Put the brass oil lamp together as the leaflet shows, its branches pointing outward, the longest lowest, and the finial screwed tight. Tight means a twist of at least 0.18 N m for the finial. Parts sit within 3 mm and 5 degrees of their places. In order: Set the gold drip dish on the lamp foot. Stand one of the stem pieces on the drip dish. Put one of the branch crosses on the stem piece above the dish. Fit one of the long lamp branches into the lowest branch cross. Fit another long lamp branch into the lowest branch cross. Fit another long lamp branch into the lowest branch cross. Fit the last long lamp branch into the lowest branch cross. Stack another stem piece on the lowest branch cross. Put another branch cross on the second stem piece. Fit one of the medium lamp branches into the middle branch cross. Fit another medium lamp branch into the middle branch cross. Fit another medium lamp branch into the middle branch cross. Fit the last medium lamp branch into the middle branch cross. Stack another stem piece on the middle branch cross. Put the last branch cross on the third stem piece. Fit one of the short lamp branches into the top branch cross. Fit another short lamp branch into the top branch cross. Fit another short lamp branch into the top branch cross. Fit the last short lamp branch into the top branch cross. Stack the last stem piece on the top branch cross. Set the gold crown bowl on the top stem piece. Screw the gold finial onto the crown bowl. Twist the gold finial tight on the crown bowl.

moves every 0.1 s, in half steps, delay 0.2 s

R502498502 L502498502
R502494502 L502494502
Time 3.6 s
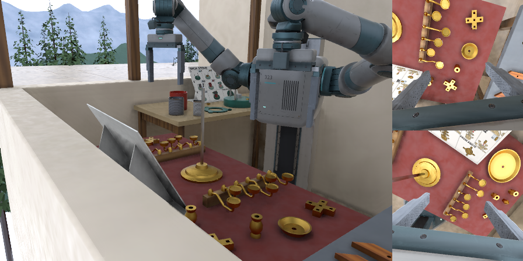C514 R473532546500600500416500554128e474454631 L553542438500600500585500447128e631501460

R502482502e499484494 L502482502e496486501
R502464502e499466494 L502464502e496468501
R502446502e499452494 L502446502e496452501
R502436502e501448494 L504436501e492446503
R502440502e501450494 L502440502e492448503
R502448502e501452492 L502448502e494454501
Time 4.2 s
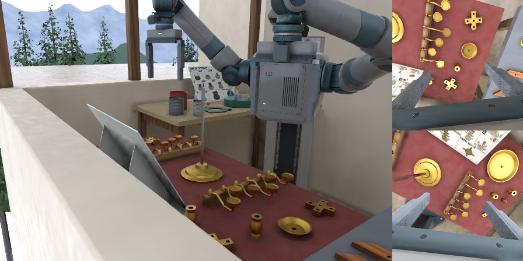C514 R473525546500600500416500554128e474447631 L553535438500600500585500447128e631493460

R502452500e499454492 L502452502e496456501
R502452500e499454492 L502454502e496456501
R504452501e497454492 L502454502e496456501
R504454501e497454492 L502456502e496458499
R502464502e495456493 L502464502e498462498
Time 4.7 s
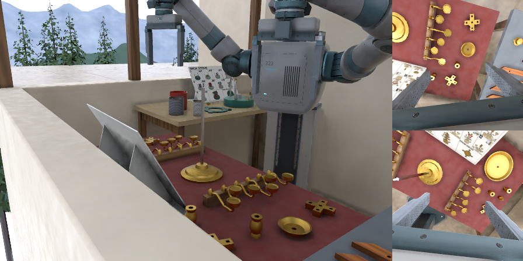C514 R472513546500600500416500554128e474436631 L553524438500600500585500447128e631482460

R502480502
hold
hold
L502496500
hold
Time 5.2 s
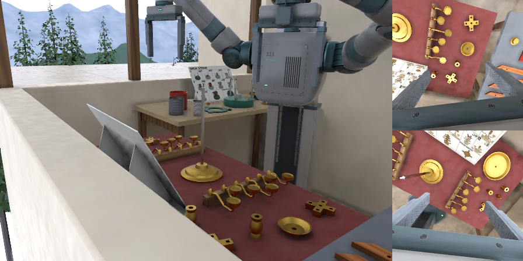C514 R473508546500600500416500554128e474430631 L553519438500600500585500447128e631477460

hold
R502498500502510500500e490508487 L515496504502492500500e506490501
R500498498504520497500e481518483 L525494506504480497500e519478503
R497500496505530495500e476524477 L538492508506470497500e529470504
R499500496505536495500e476526475 L544492511508462497500e535468505
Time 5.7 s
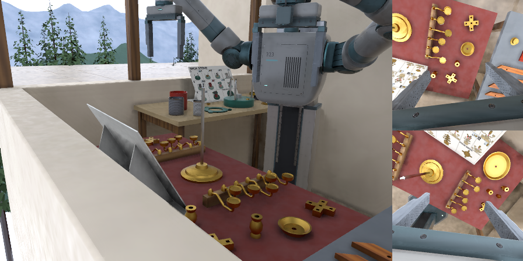C514 R473508546500600500416500555128e474431631 L554518438500600500585500448128e632477460

R499500496507540495500e472530476 L550490513510458497500e543464506
R499500494507542493500e468536477 L552490512510458498500e543468506
R499502494507544491500e468536479 L552490512510458498500
R499502494505544491500 L550492513510458498500
R499500494505544491500 L548490513512456498500
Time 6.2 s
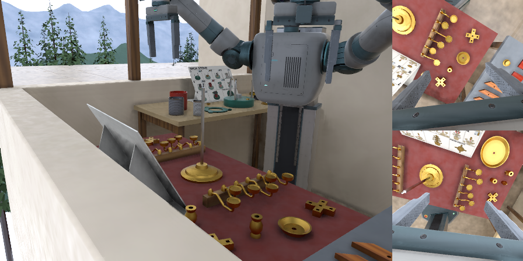C514 R472508545506600505438500578128e467438627 L564517441502600507597500477128e644468461

R499500494505542491500e490512485 L550492513512456500500
R499500492505542491500e482524487 L550490513510458500500
R499500492503542491500e484522490 L548490513510458500500
R499500492503544491500 L547490513510458500500
R499500492501544492500 L547490513510458502500
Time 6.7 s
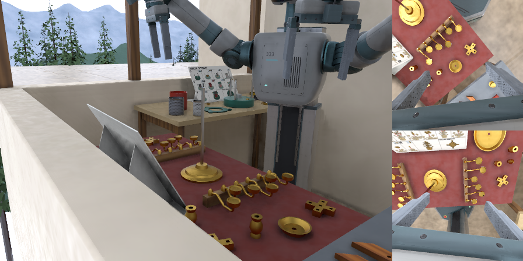C514 R471509543514599506465500594128e464441625 L574515443499599514600500508128e653468461

R499500492500542490500 L548490511511458504500
R498500490500542490500 L548490511511458504500
R498500490500542490500 L546490511509456505500
R498500490498544490500e487516508 L546490511509456505500e564504510
R497500490497544490500e480528513 L546490511509458505500e567504514
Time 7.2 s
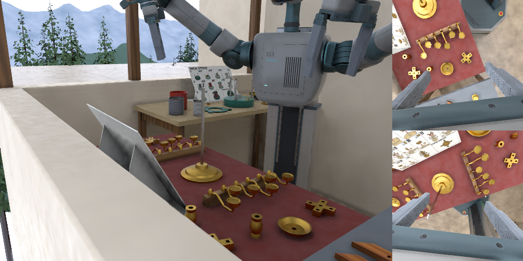C514 R470509541523597501498500600128e464442626 L584514445490597520591500541128e668470462

R497500492497544490500e482526515 L546490511509458507500
R497500490497542490500e490516514 L544490510509458507500
R497500490497542490500 L546492507507458507500
R496500488497542490500 L546492507507458507500
R496500488495540493500 L544490510507460507500
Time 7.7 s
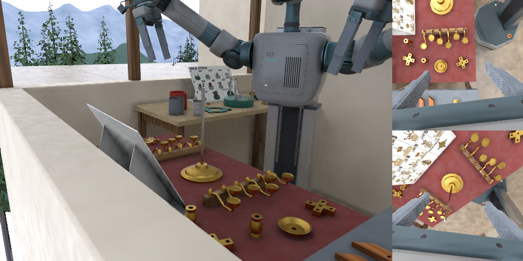C514 R469509538529595491532500595128e461446629 L594512447479595521572500569128e684471465

R497500490495534495500 L536490509505466507500
R497500494495526495500 L529492506503474506500
R498498498497516496500 L517496504503484504500
R498498500
hold
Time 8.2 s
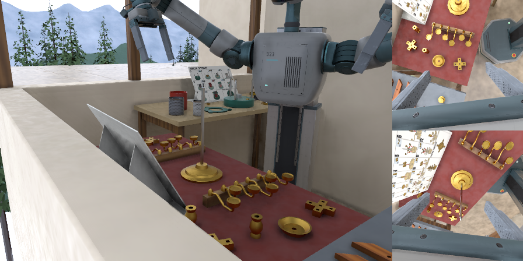C514 R468510536530593478559500581128e461447635 L604510449467593517548501588128e699475470

hold
hold
hold
hold
R503498504 L503496504
R503496504 L503494504
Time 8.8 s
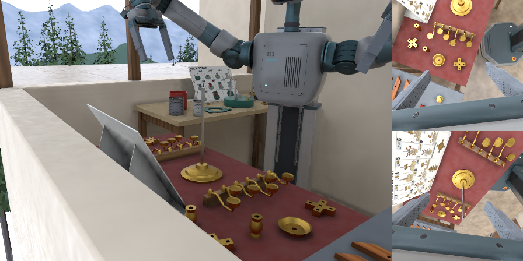C514 R468510535530593478561500580128e461447635 L604510449467593517546500589128e700475471

hold
R503498504
hold
hold
hold
B500501497
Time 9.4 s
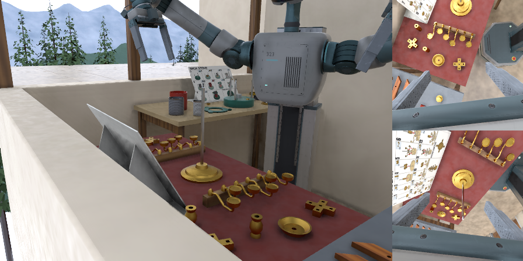C514 R468510536530593478561500580128e461447635 L604510449467593517546500589128e700475471

B501503486
B502507469
B504510454
R500498502 L500500502 B505513443
B505515436
B505515433
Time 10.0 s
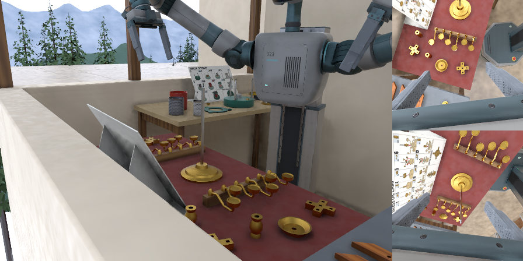C514 R463510549527593475569499573128e468447651 L589510448469593521556500583128e683475456

B505514435
B505513442
B504510454
L502498502 B502507468
B501503485
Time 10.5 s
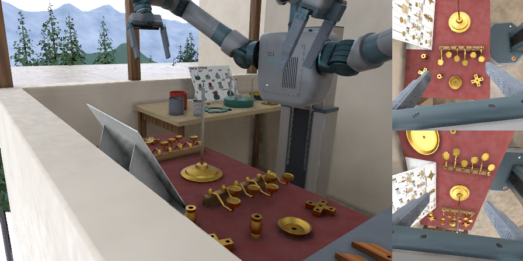C514 R458510578521593469584500554128e486447675 L557510450475593528574500568128e652475437

hold
hold
hold
hold
R490522500502494502460 L488518498502498502460
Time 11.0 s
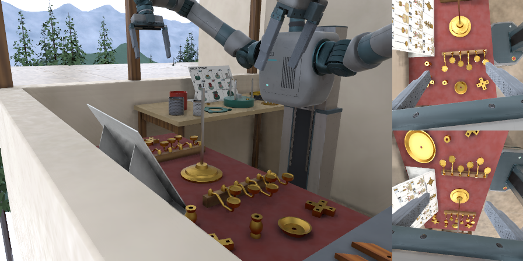C514 R458510583519593468586500551128e488447678 L551510452476593529576500565128e648475436

R477548497503488506460 L472542492505498503460
R461578496505480509460 L453568487507496507460
R450596493506474511460 L441586483509494509468
R446608492506472513460 L436594479510494511500
R446610492506472515475 L436596479510494511500e468544489
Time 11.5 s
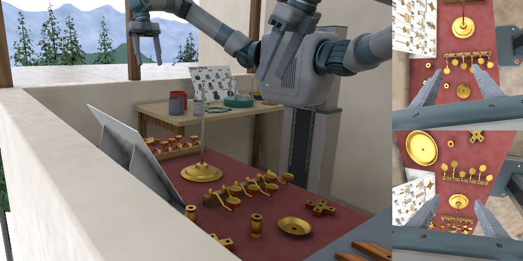C514 R452522582519594473580502560051e483450673 L544520450472591532575500566056e645480434

R446610494506472515500 L434596480510492511500e466540491
R445610494504470516500 L434596480510492511500e462542492
R442612493504470516500 L432598480510492513500e458546492
R442612491503470518500 L432598480510494513500
R444612490503470518500 L432598480510492513500
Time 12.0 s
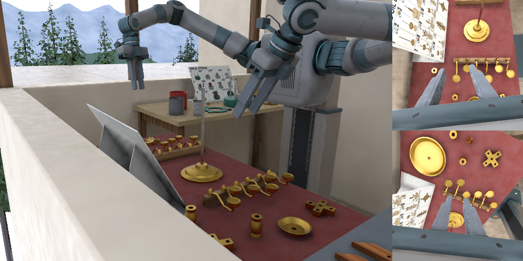C514 R439547580514597481563506577026e474459662 L529543444464585538571499570056e637490432

R444610490501470518500 L434598480510492513500
R442610491500470516500 L434596478508492513500
R442610491498470516500 L432596478508492513500
R442610491498470516500 L432596478508492513500
R444608488498470516500e478548435 L434596480510492511500
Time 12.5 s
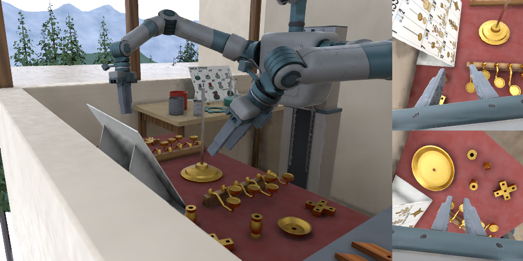C514 R427571577507599485544511589026e468469654 L515563440456579542568500573056e629501431

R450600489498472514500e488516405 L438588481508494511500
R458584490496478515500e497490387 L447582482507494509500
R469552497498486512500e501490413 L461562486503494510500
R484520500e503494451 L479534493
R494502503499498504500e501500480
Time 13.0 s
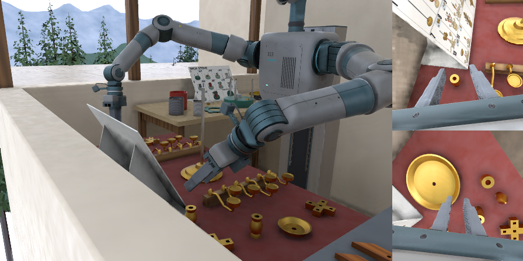C514 R415595575500599484521516596026e464476634 L500586435448572545564499576056e614518434

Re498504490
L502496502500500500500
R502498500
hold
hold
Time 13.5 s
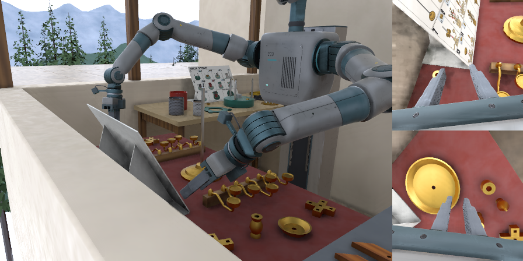C514 R414596575498599483520517596026e464475632 L499587434446571545564500577056e613519434

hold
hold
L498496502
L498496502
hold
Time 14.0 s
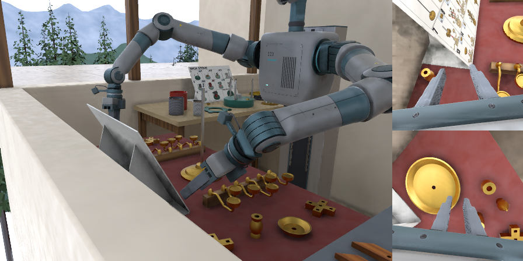C514 R414596575498599483520517596026e464475632 L499587434446571545564500577056e613519434

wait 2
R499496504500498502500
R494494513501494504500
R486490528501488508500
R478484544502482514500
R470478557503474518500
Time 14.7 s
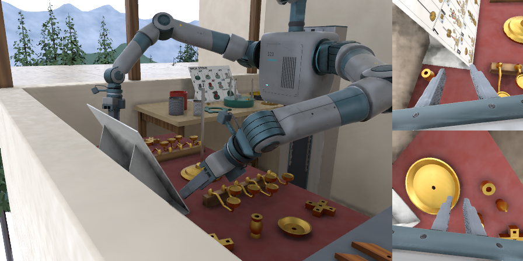C514 R413595576497599483518517597026e464475633 L498587434446571545564500577056e613519434

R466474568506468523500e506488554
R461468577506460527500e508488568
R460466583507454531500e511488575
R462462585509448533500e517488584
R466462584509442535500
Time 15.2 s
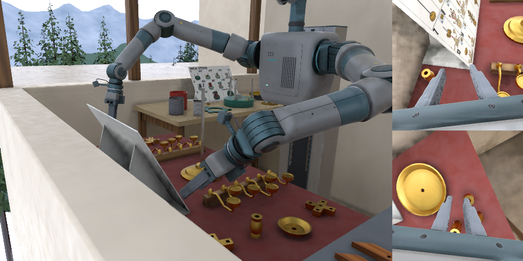C514 R405590590484597484491515599026e467471648 L498587434446571545564500577056e613519434

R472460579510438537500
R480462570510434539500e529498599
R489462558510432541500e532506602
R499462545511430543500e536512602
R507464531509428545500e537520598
